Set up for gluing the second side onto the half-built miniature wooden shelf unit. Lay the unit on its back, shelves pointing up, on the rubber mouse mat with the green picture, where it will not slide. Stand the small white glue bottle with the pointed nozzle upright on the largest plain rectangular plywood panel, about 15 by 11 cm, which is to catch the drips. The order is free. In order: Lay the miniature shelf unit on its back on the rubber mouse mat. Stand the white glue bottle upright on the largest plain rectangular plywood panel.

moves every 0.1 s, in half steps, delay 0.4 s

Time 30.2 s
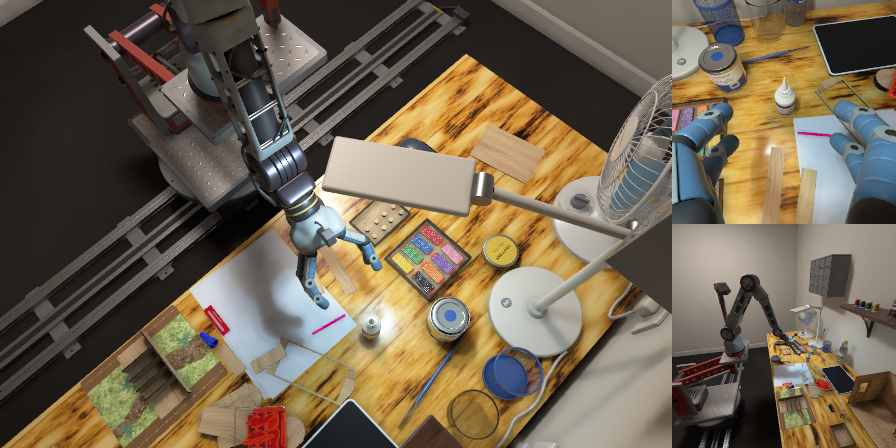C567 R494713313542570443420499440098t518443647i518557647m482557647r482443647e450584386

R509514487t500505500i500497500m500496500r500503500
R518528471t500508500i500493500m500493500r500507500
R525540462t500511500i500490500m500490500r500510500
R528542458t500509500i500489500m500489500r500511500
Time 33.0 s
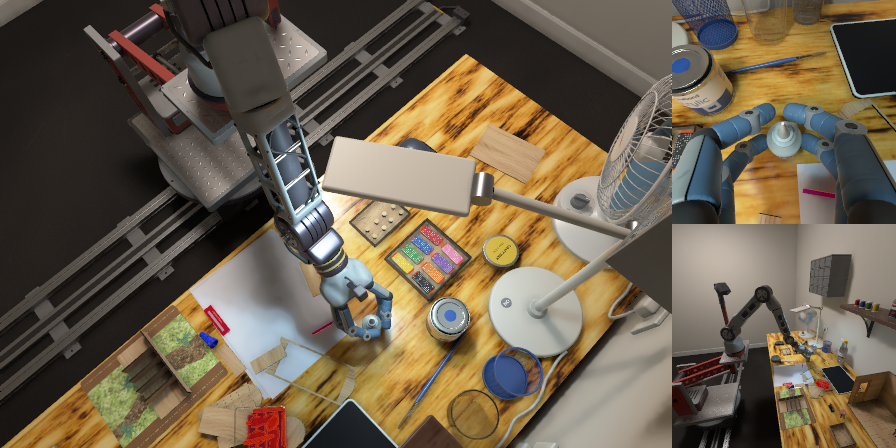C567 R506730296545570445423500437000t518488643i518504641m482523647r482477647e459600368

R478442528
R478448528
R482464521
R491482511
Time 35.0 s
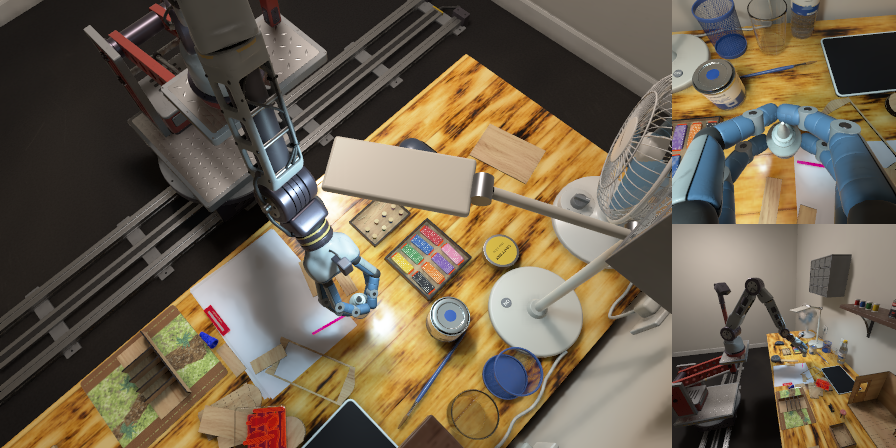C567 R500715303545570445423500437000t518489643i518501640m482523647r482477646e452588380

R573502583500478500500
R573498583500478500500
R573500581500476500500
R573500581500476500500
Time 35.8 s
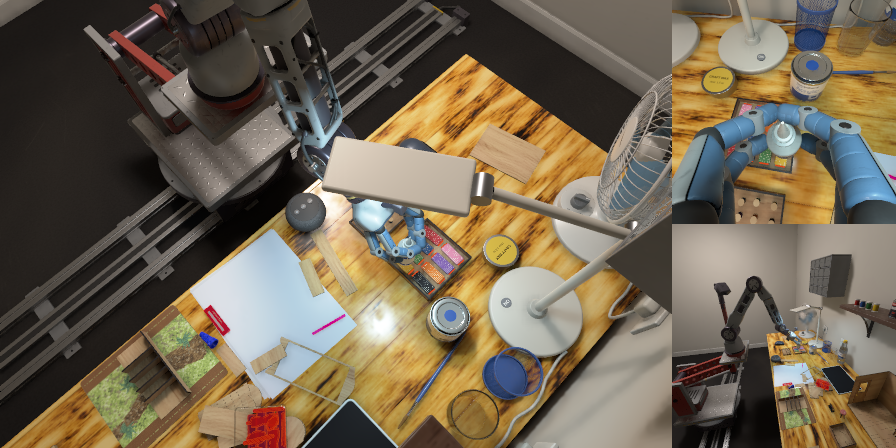C567 R525714331558570458442499419000t518489643i518501640m482523647r482477646e463586390

R573500583500476500500
R573500583502476500500
R575498581500476500500
R575498581500476500500
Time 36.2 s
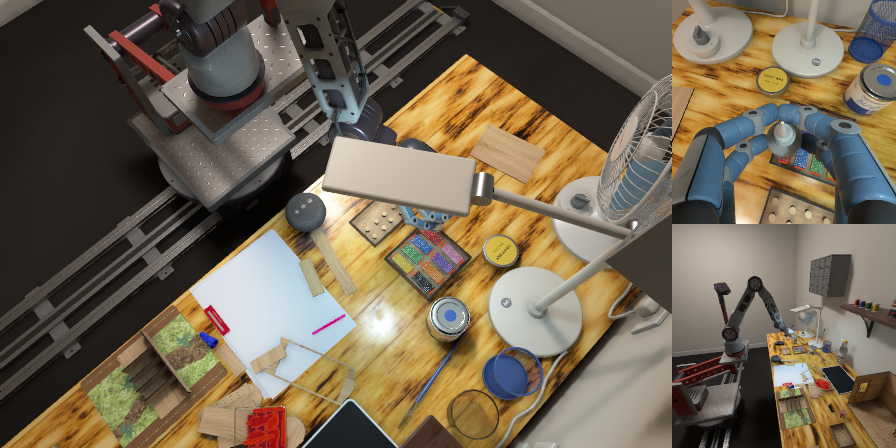C567 R541715349564570468456500410000t518489643i518501640m482523647r482477646e470586397

R575500583500478498500
R573500583502478498500
R573500581502478500500
R573502581500478500500
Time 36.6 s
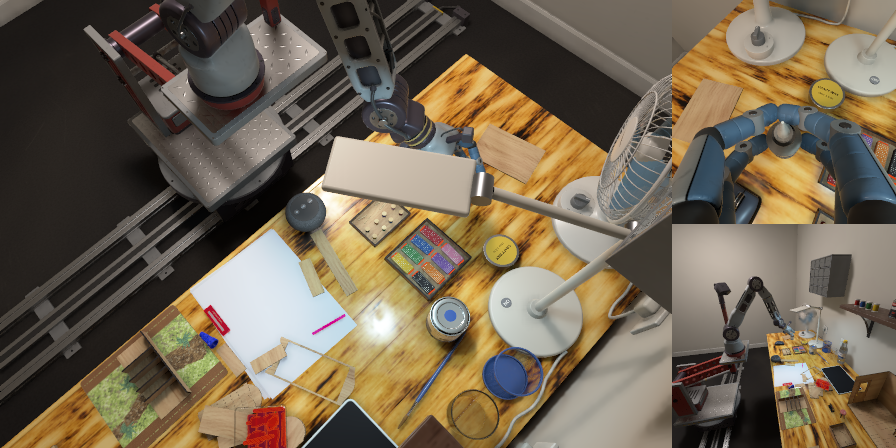C567 R559714369569570481474499403000t518489643i518501640m482523647r482477646e479587405

R572510578500478500500
R559526565500482498500
R542544546500486498500
R522552524500490500500
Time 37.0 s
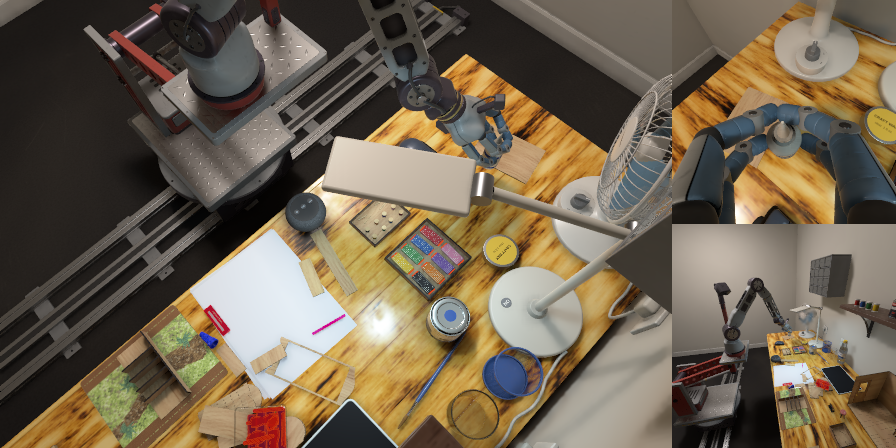C567 R572714384571570491487500401000t518489643i518501640m482523647r482477646e485589410

R507548509
R500538500
R500530500
R500516498
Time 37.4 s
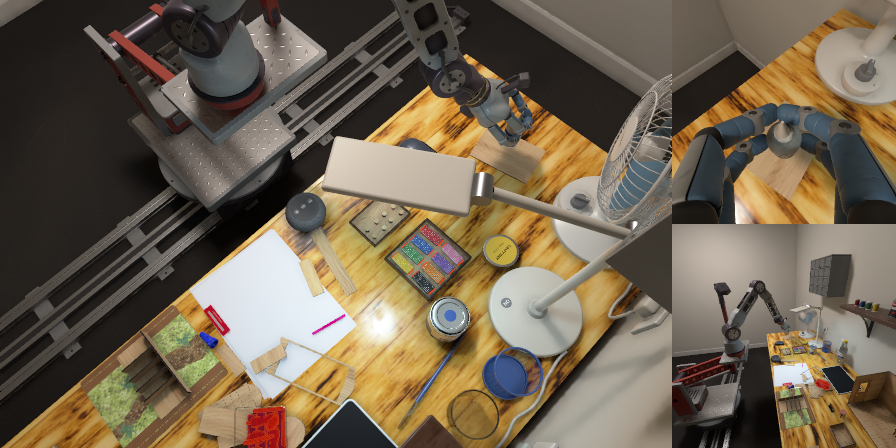C567 R585720398572570500500500400000t518489643i518501640m482523647r482477646e494595414

hold
R498500500
hold
hold
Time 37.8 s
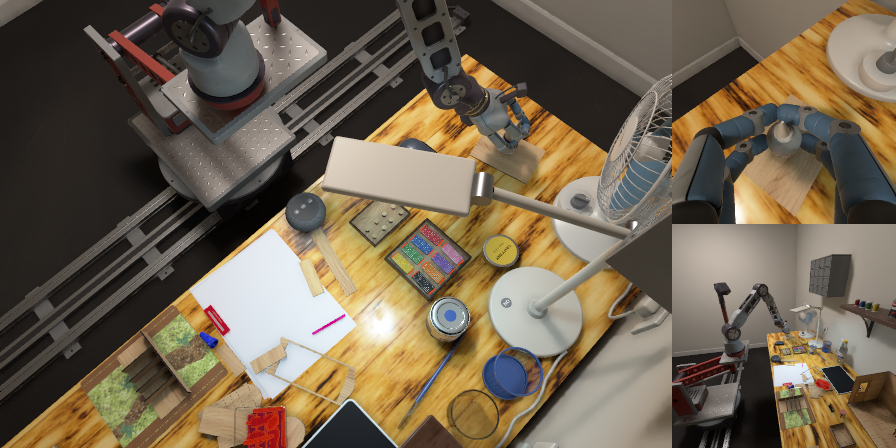C567 R586728399571570502502500400000t518489643i518501640m482523647r482477646e500600412

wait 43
Rt500504498i500495497m500473489r500527489
Rt500496501i500506502m500484495r500516495
Rt500482503i500525506m500503499r500497499
Rt500473504i500536506m500515500r500485500
Ri500532504m500517500r500484500
Rt500488501r500486500
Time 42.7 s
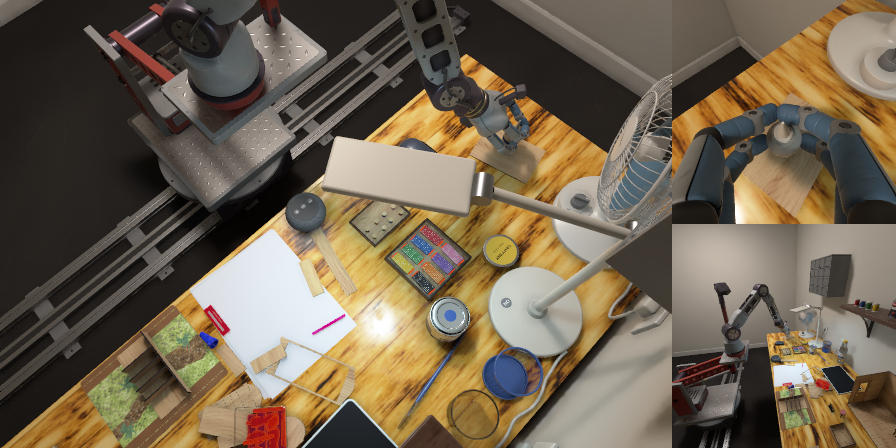C567 R586729399571570502502500400000t518489643i518501640m482523647r482477646e500601412

Ri500508500m500506500r500494500
Rm500501500r500499500
R496496500
R482482500
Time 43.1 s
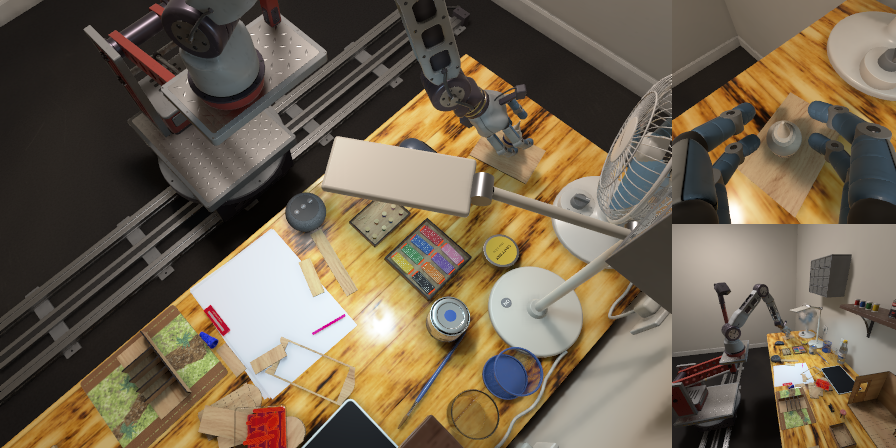C567 R586729399571570502502500400056t518463647i518534647m482536647r482464647e500601412

R464464499
R446442497
R436424499
R436410501
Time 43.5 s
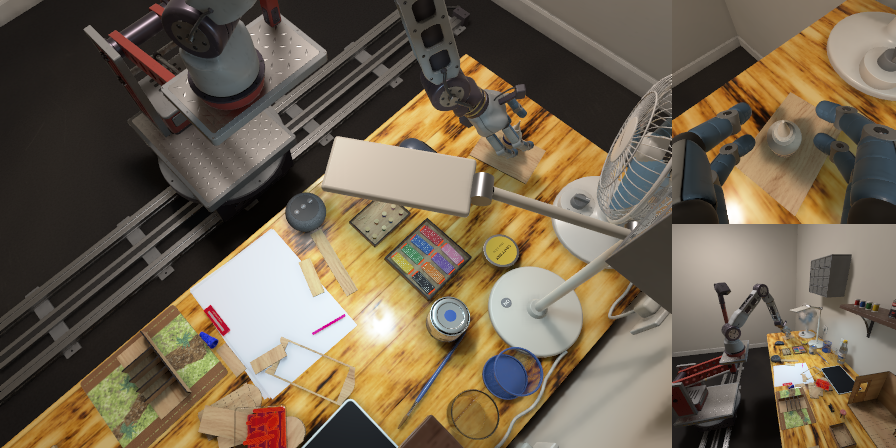C567 R585728399571570502502500400062t518461647i518539647m482539647r482461646e500601412

R440406499
R448406498
R456414500
R466432499
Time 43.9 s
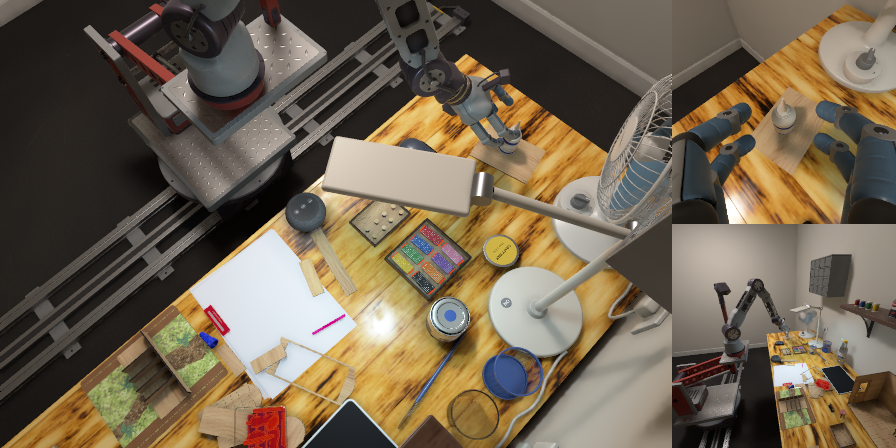C567 R572712399572570501502500400062t518461647i518539647m482539647r482461646e483587415

R476452498
R490476499
R496492502
hold
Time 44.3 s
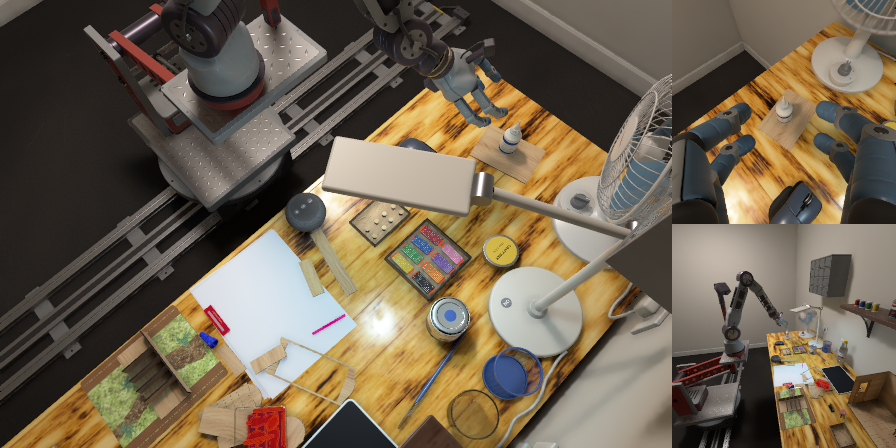C567 R563696399572570501502500400062t518461647i518539647m482539647r482461646e468578420

hold
hold
hold
hold
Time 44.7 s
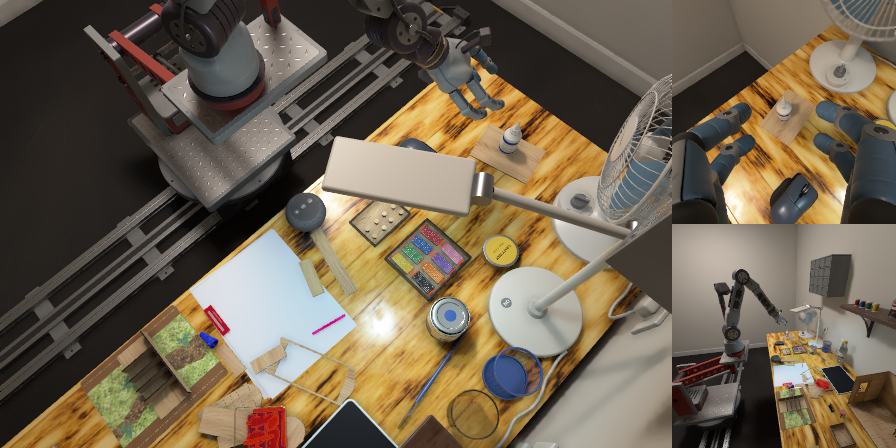C567 R561691399571570502502500400062t518461647i518539647m482539647r482461646e461574422

hold
hold
hold
hold
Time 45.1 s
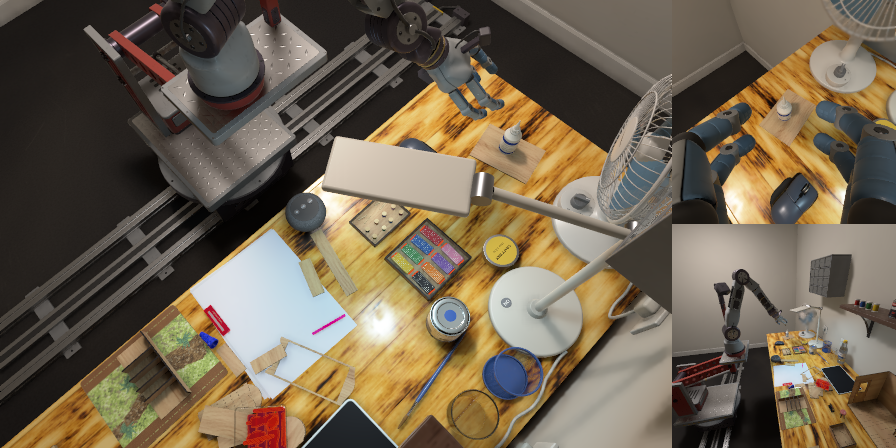C567 R561692399571570502502500400062t518461647i518539647m482539647r482461646e461574422

hold
hold
hold
